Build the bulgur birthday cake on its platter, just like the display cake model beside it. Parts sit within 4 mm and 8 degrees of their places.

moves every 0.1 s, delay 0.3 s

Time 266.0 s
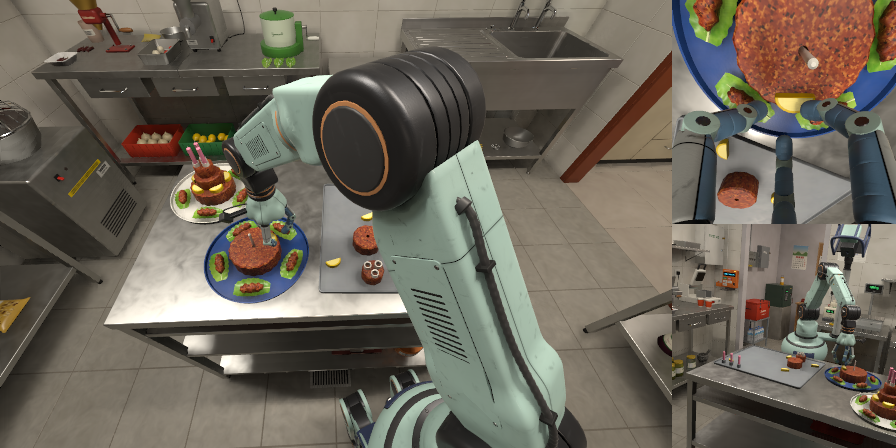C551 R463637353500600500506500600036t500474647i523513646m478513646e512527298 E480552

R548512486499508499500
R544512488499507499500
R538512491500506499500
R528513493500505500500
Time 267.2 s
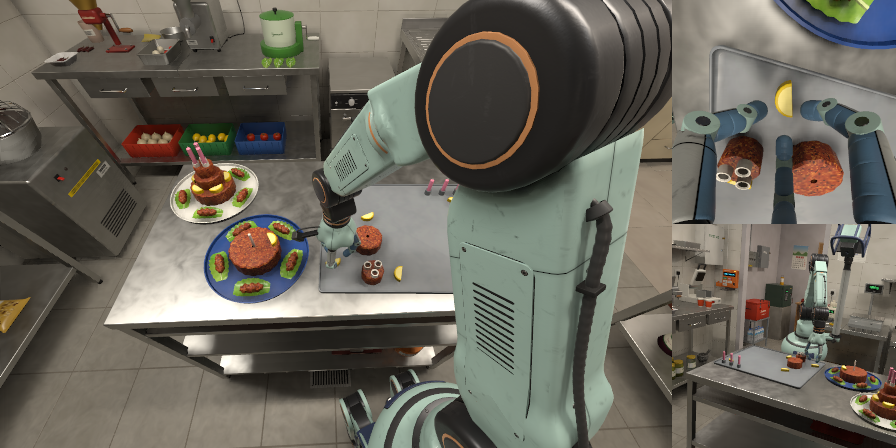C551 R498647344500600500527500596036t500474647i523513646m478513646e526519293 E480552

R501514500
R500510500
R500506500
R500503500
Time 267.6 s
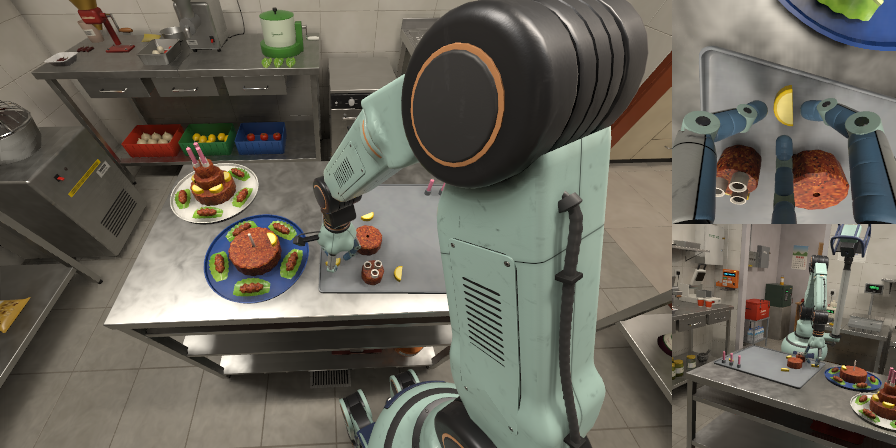C551 R498653344500600500527500596036t500474647i523513646m478513646e524522297 E480552

hold
hold
hold
Rt500505500i496498500m504498500
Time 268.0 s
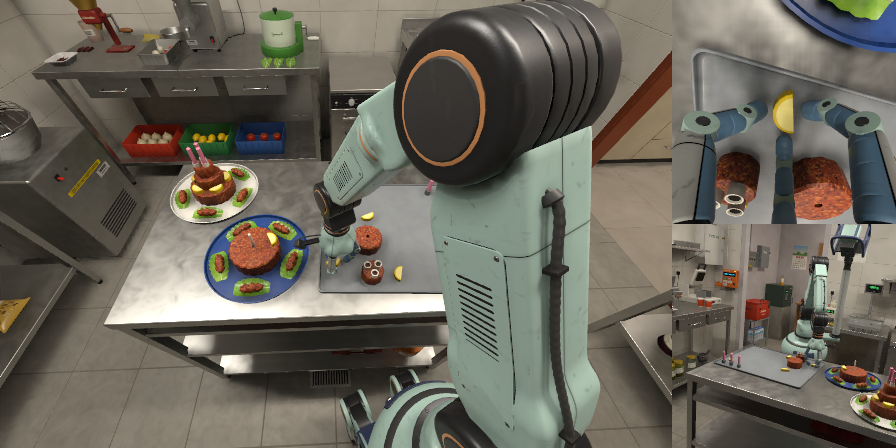C551 R498655344500600500527500596036t500474647i523513646m478513646e523523298 E480552

hold
Rt500505500i496498500
Rt500505500i496498500m504498500
Rt500505500i496498500m504498500
Rt500505500i496498500m504498500
Rt500501500i500499500m504497500
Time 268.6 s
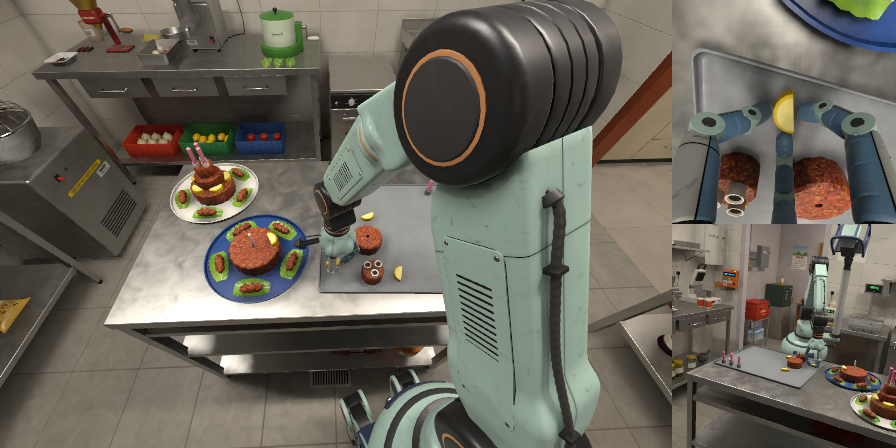C551 R498655344500600500527500596027t500479647i519511646m481511646e523523298 E480552

Rt500501500i499499500m500499500
Rt500504498i495497498m504497498
Rt500505498m503498498
Rt500505498i494497498m504498498
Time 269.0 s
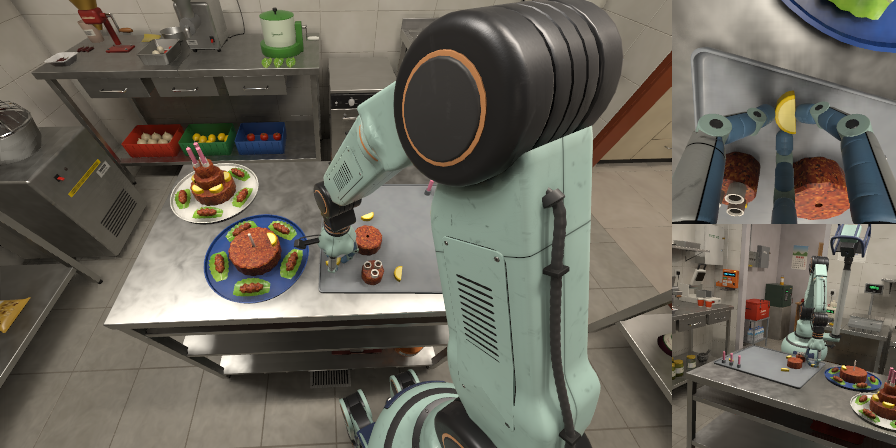C551 R498655344500600500527500596022t500482647i518510647m484509647e523522298 E480552

hold
Ri495496498
hold
R499495500
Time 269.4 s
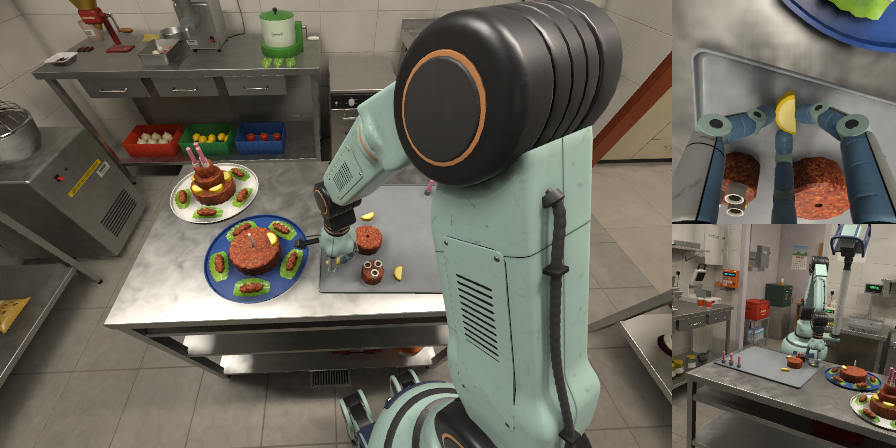C551 R498655344500600500527500596020t500483647i516510647m485509646e523522298 E480552

R497487500
R487481500500497500500
R471480499500493500500
R458479499500490500500
R452478499500489500500
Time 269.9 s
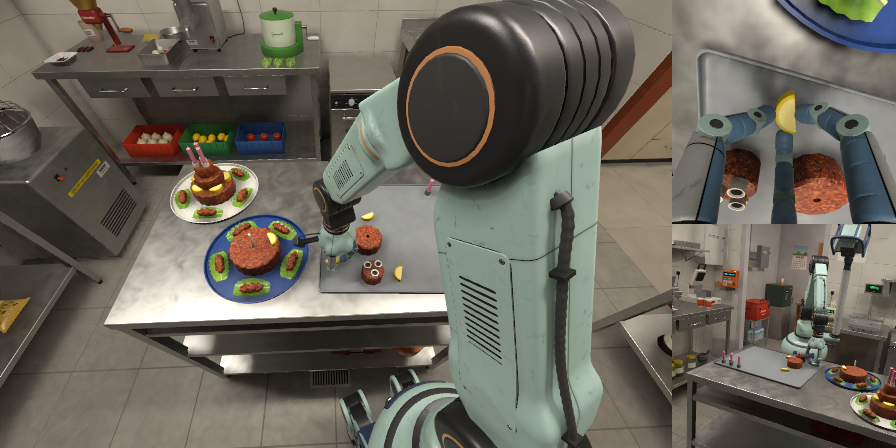C551 R497651344500600500526500597020t500483647i517510647m485509646e524521295 E480552

R449478498500489500500
R447480497500489500500
R450485497500489500500
R455491498499490501500
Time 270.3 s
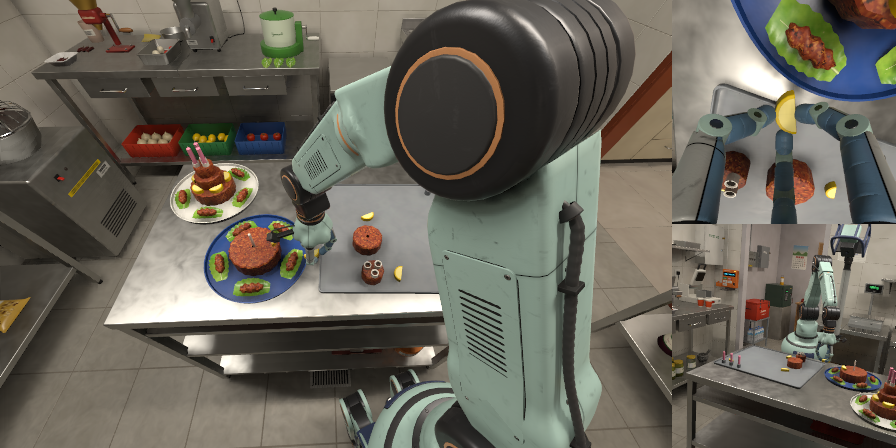C551 R476640343500600500509500600020t500483647i517510647m485509646e518521292 E480552

R465498499499493501500
R476505499500495501500
R486507499
R495504499500499500500
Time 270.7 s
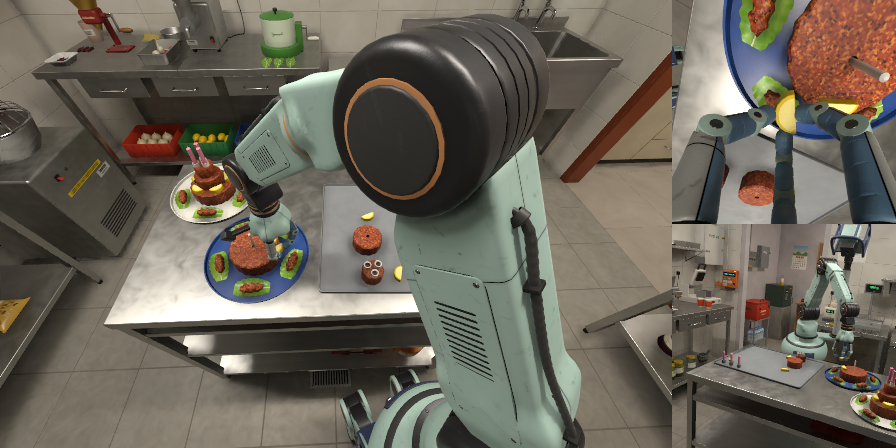C551 R456636343500600500495500600020t500483647i517510647m485509646e510525294 E480552

R500501500m503499499
hold
R500500500500500501500
R500500500
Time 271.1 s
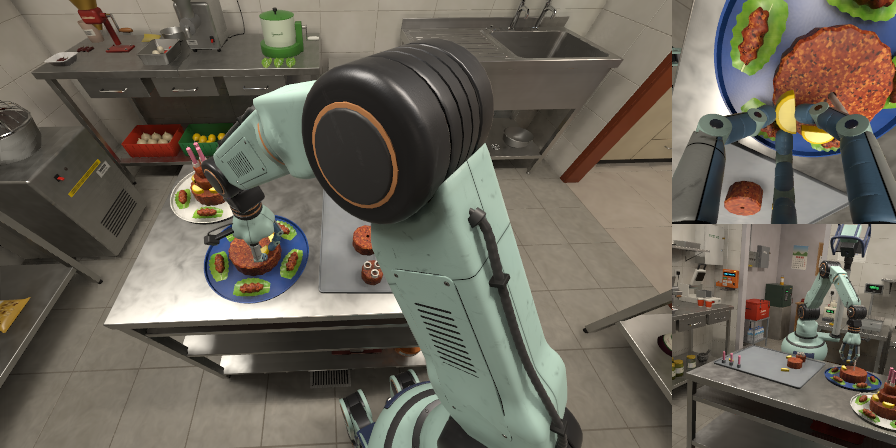C551 R453638342501600500493500600020t500483647i517510647m485509646e507527295 E480552

hold
R500503499500501500500
R499508498500502500500
R498511498500503500500
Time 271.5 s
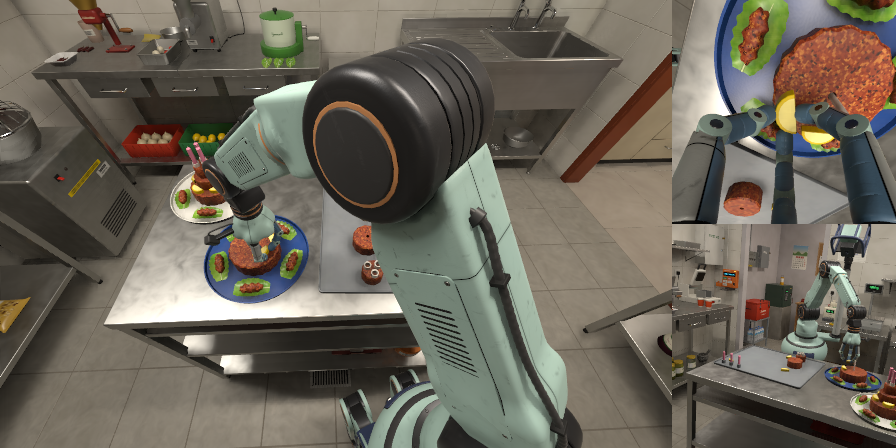C551 R453638342500600500493500600020t500483647i517510647m485509646e507527295 E480552

R499510499i495495497m503499499
R500508500500501500500
R500505500
R500503500
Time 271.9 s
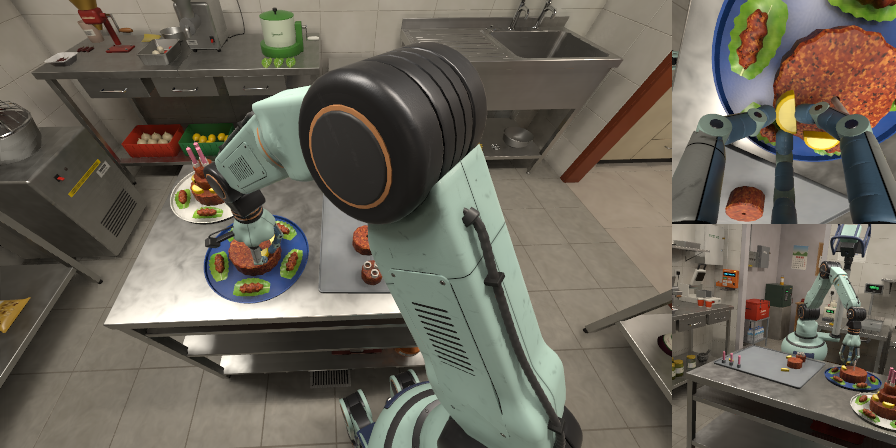C551 R452641342500600500496500600020t500483647i517510647m485509646e506528295 E480552

hold
hold
Rt500503499i496497498m502500499
Rt500501500i499499500m501500500
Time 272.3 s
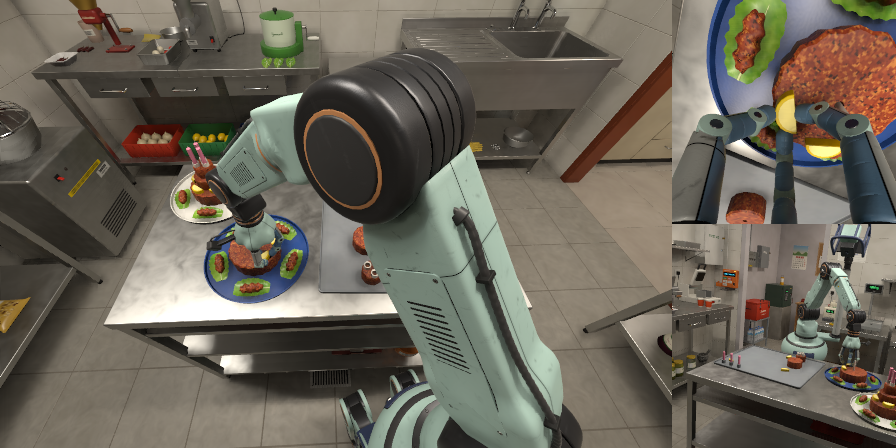C551 R452643342500600500496500600020t500483647i517510647m485509646e505529296 E480552

Rt500499500i501501500m499501500
Rt500497500i503502500m497502500
Rt500495500i504502500m495503500
Rt500492499i506503499m494503500
Rt500495500i503501500
Ri501500500
R500499501
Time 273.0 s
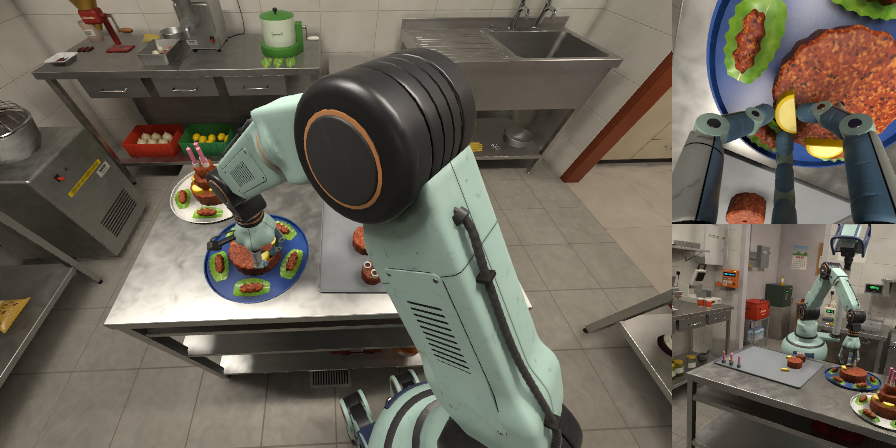C551 R452643342500600500496500600028t500479647i520512647m482511646e505529296 E480552

R500490501
R500481502500499500500
R501476506500494500500
R502476511500487500500
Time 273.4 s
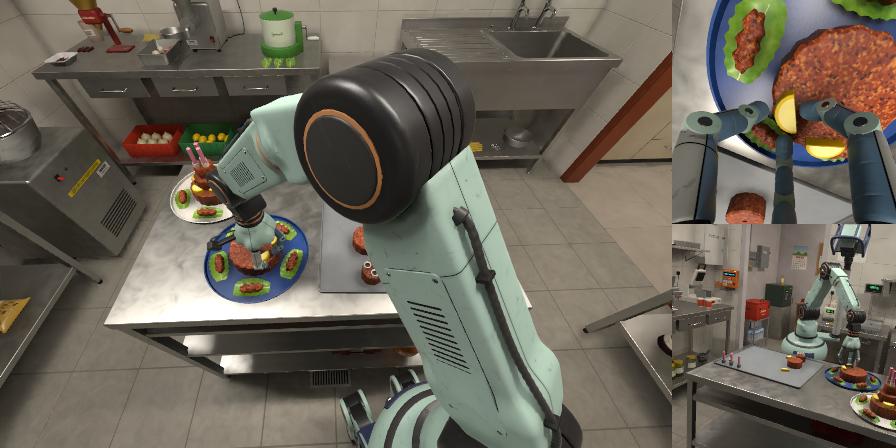C551 R452643342500600500496500600034t500475647i522513647m479513646e506528295 E480552

R504479517500484499500
R505486521500483499500
R505498523500483500500
R505509522500484500500
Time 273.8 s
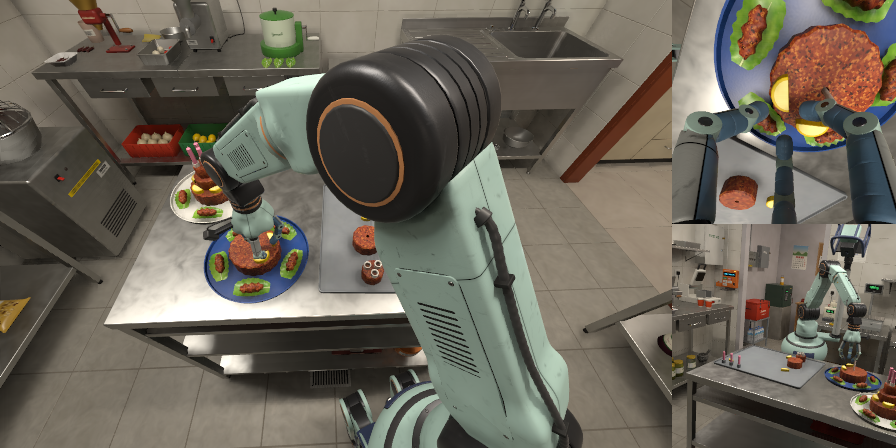C551 R453632347500600500480500598034t500475647i522512647m479513646e509526295 E480552

R504514515500487500500
R502514508500490500500
R501509503
hold
